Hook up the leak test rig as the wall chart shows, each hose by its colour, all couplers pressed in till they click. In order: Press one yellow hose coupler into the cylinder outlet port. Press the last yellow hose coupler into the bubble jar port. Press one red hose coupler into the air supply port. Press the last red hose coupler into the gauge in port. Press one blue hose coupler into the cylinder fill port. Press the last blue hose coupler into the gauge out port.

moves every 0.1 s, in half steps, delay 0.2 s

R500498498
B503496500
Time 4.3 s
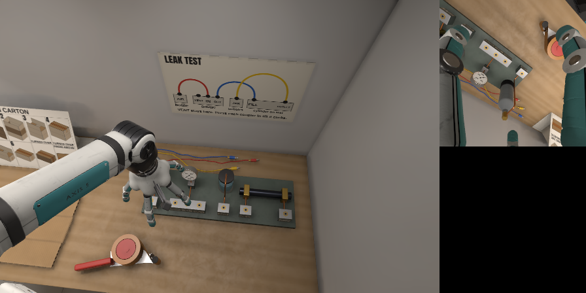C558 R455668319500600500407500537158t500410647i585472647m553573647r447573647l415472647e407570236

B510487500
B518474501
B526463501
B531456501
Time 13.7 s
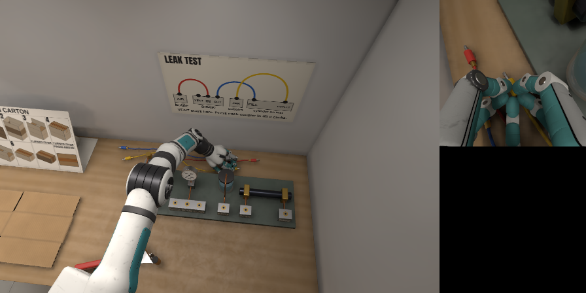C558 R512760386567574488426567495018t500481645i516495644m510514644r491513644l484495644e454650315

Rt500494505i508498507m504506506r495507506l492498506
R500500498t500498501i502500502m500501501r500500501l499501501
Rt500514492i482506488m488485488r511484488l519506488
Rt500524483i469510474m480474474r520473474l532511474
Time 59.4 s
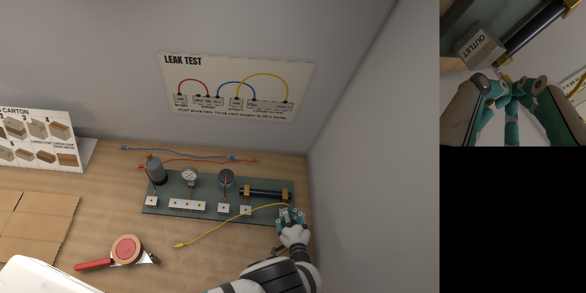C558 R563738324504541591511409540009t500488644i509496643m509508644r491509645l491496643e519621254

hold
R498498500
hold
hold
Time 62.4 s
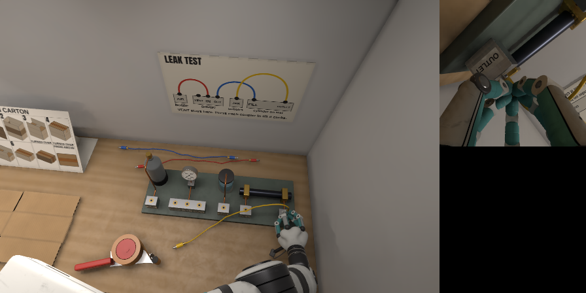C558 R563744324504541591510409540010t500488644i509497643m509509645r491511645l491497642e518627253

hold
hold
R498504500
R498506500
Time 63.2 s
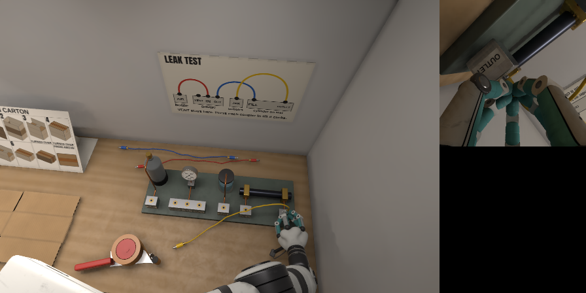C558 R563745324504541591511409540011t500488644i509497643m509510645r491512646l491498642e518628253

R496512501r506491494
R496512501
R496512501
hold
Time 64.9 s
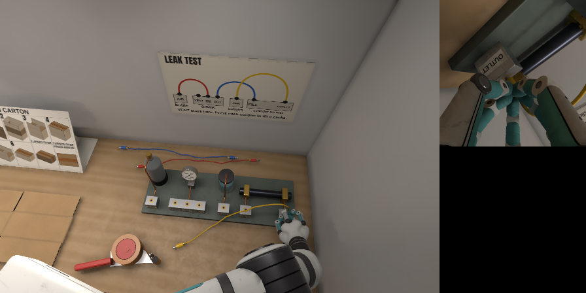C558 R563744323503562578512422562011t500488643i509498642m509511645r491512646l491498642e518614259

Rt500501500i499500499m495496497
hold
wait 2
R496508499
R494510499
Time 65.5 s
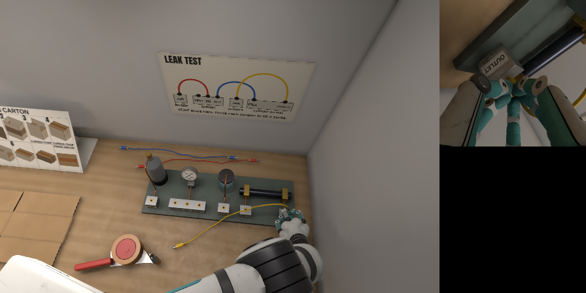C558 R563744323503566575513426566013t500487644i510497643m510511646r492513646l490497643e518612260

hold
R494514499
hold
R494514499
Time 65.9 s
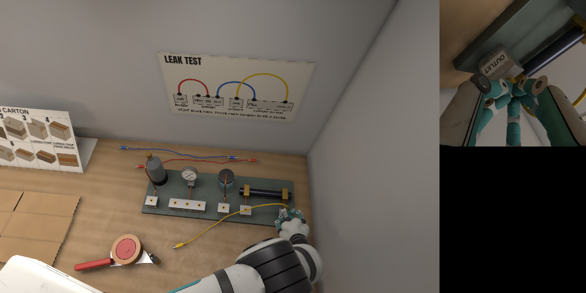C558 R563744323503566575513425565014t500487644i510497643m510512646r492514646l490497643e518612260

hold
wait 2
R494510499
R496512497
R496514497
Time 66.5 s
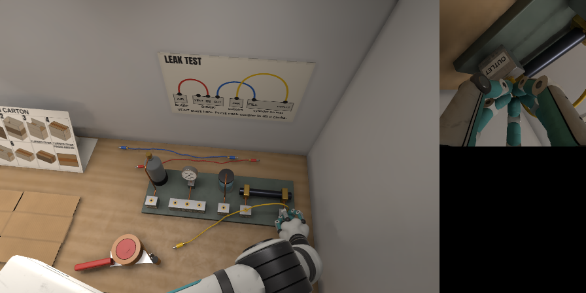C558 R563745323503566575513425565014t500487644i510497643m510512646r492514646l490497643e518613260

hold
R494514499
hold
hold
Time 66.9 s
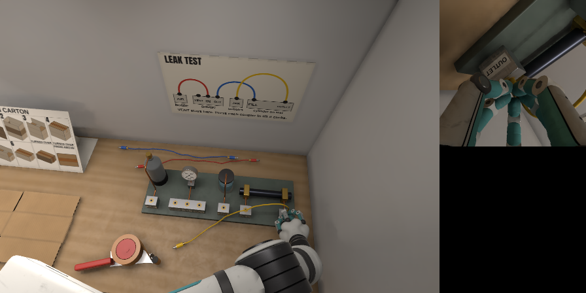C558 R564745323503566575513425565015t500487644i510497643m510513646r492515646l490497643e518613259

R494516499r503492496
R496518499
hold
hold
hold
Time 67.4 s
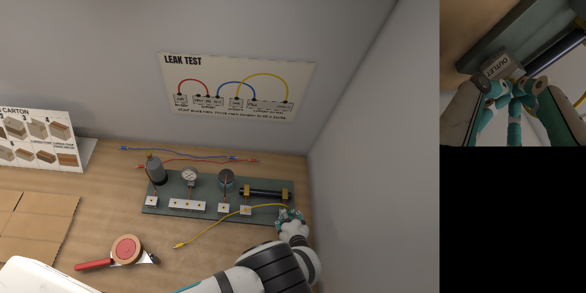C558 R564746323503566575512425565016t500487644i510497643m511514646r492516647l490497643e518614259

R496512501
R496506501
R496502501
R496498501
R496496499
R496494499
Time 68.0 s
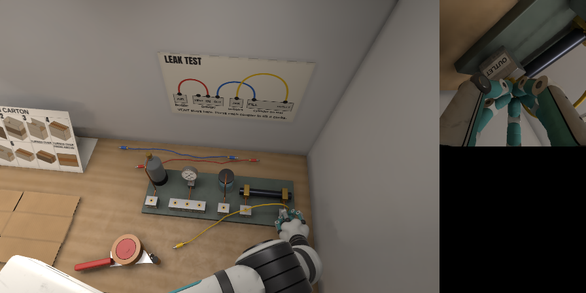C558 R563745323503566575513426566014t500487644i510497643m510512646r492514646l490497643e518613260

R496492499
R496490497i498501499m495496497r505494496l502500499
R498492498t500502499i497501499m495495497r506494496l503501499
Rt500503498i496502498m494495496r506494495l504501498
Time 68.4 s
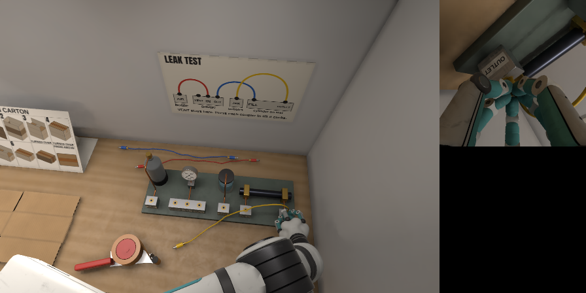C558 R563744323503567574513426566011t500487644i509497643m509510645r491511645l490497643e518612260

Rt500504498i495502497m494494495r507493495l505502497
hold
Rt500504498i495502497m494494496
Rt500497502i506499504m502503502r497504503l494499504
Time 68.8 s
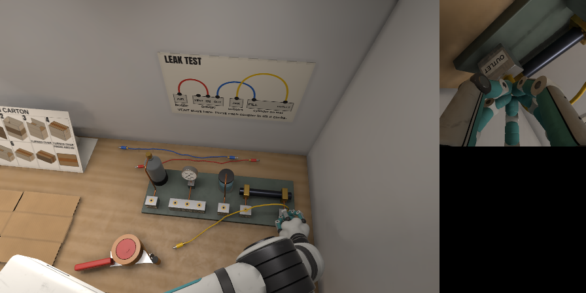C558 R563744323503567574513426566007t500487644i508497643m507509644r494509644l492497642e518611260

R496496499t500498501i504499502m500502501r499502501l495499503
R496494499t500502500i499501500m497498499r502498499l501501500
R496494499t500507496i492503495m494492494r505493495l508503495
R496494499i491503495
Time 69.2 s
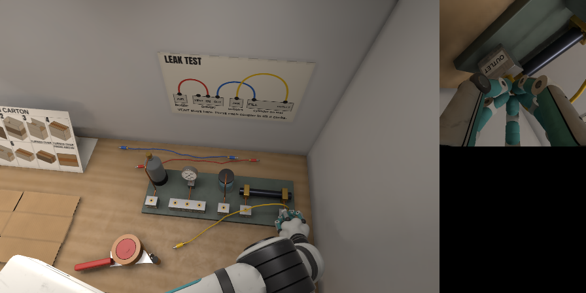C558 R563743323503567574513426566010t500486645i511496645m508510645r493509644l488495645e518610260

Rt500498502i505499503m502503502r497504503l496500503
hold
hold
hold
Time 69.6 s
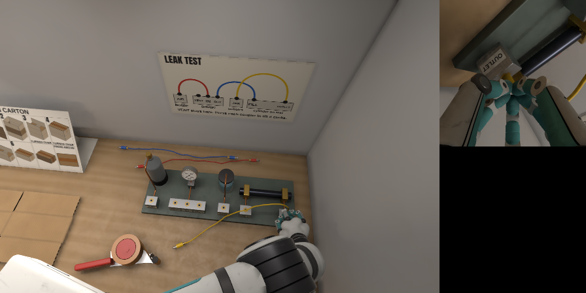C558 R563743323503567574513426566009t500486646i511496645m508510645r494508644l488496645e518610260

Rt500498500i502499500m501501500r497506502l498499500
Rt500495500i505498500m503504500r494510503l495498500
Rt500492500i508497500m505507500r491514503l492497500
Rt500491500i510497500m506508500r488517503l491497500
Rt500493500i507498500r493510501
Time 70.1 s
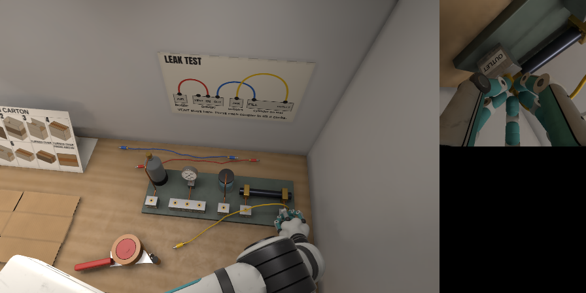C558 R563743322503567574513426566017t500482647i516495647m510514646r491512645l483495647e518610260

Rr499502499
Rr502497499
hold
R498496498t500498500i502499500m501502500r500499500l498499500
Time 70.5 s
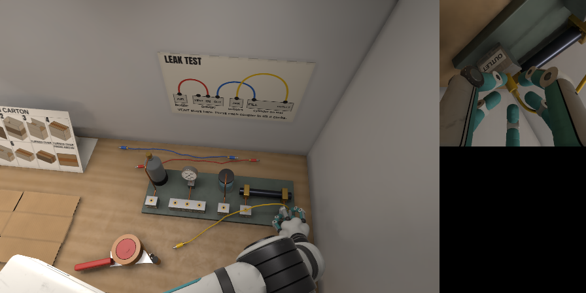C558 R563743323503567574513426566037t500474647i524492647m515520646r483523647l476492647e518610260

R498490491
R498478479
R499458465i501500500l499500500
R500442457
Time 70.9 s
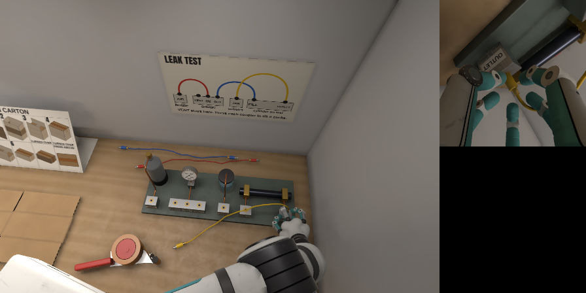C558 R563742322503567574513426566039t500472647i526491647m516522646r484522647l474491647e518609259

R498458471
hold
hold
hold
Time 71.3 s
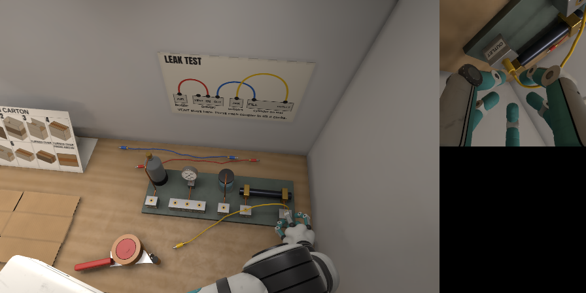C558 R563733315503567574513426566039t500472647i526491647m516522646r484522647l474491647e519599255

R487492495495500505500
R473486493487500512500
R459480490480502517500
R448476486475502522500t500501500
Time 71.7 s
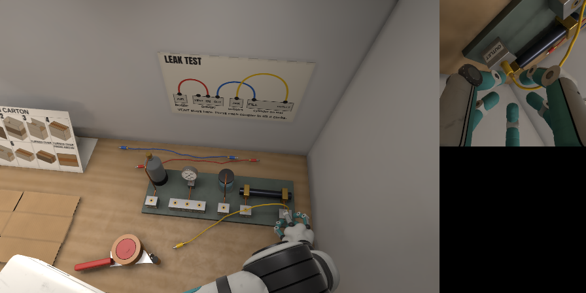C558 R561733314501569572515429568039t500472647i526491647m516522646r484522647l474491647e519598255

R444474483473504523500
R443474481471504521500
R445476479472506519500
R447478479472506517500i499500500m500499500r501500500l501500500
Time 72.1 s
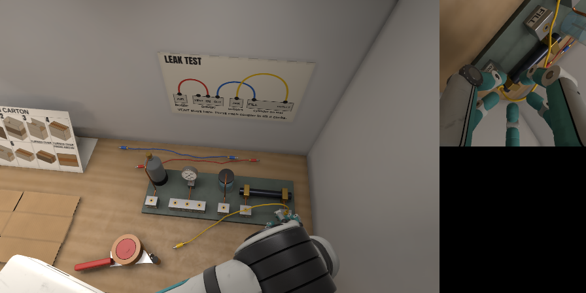C558 R550728311491580559527445579039t500473647i526491647m516522646r484522647l474492647e516587258

R449480480473508515500
R451480482475508513500
R452482484475508511500
R454484487475510511500t500501500m499500500r500499500
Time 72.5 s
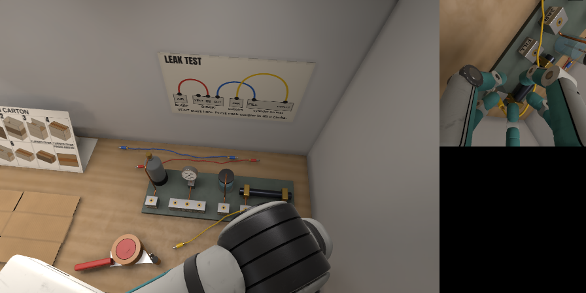C558 R538724306483590541538468587038t500473647i526491647m516522646r484522647l474492647e510575263

R455486489476512509500
R457488490476512508500
R459488492478514508500
R458490496480516508500i499501500m500499500l501501500
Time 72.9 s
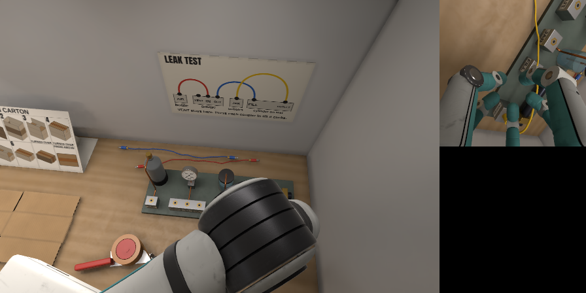C558 R529721304480594528546484587037t500474647i526492647m515522646r484521647l475492647e507570266

R459492500480518506500
R458494504481520504500
R461496511481524504500
R462500515483526505500t500501500i499500500m499499500r501499500l501500500
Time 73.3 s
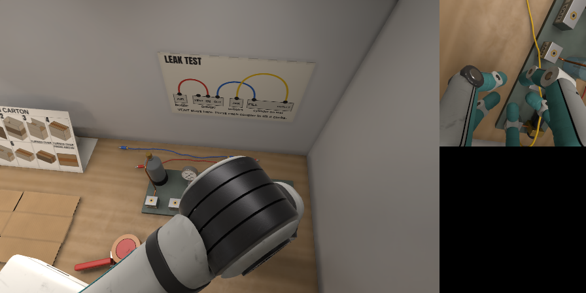C558 R520720303477596515559501581036t500474647i525492646m515521646r484521647l475492647e501566272

R461504523484528507500
R458508528484528511500
R454512526483528515500
R449518521480526519500
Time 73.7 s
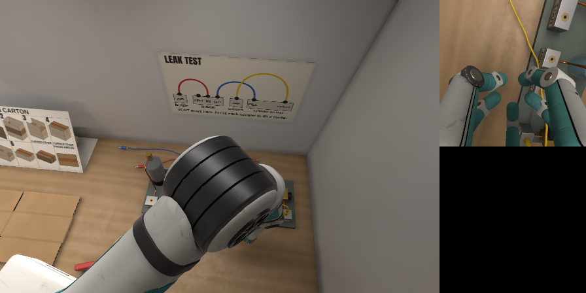C558 R511721308474596507573515566034t500475647i524492646m515520646r485520647l476492647e496567278

R446522516480522520500
R442528513477520522500
R441532509475516522500
R438536502475514522500
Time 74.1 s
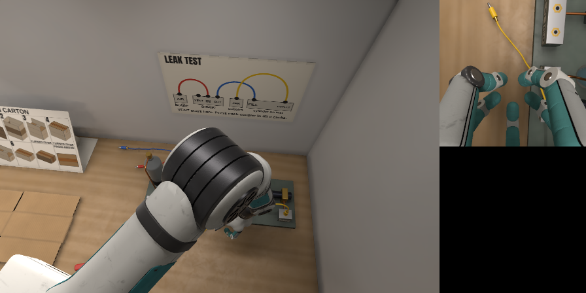C558 R499726312461592497580536548034t500475647i524492646m515520646r485520647l476492647e495575286

R432540495476510520500
R429546486476506518500
R429548478478502516500
R434550471483498513500
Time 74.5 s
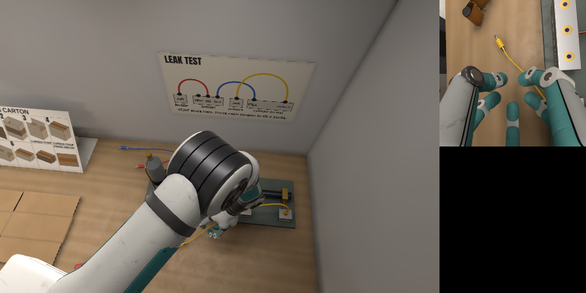C558 R487733312448584486577553535034t500475647i524492646m515520646r485520647l476492647e494584291

R439556470490498508500
R444560473495498503500
R458554477
R471540484
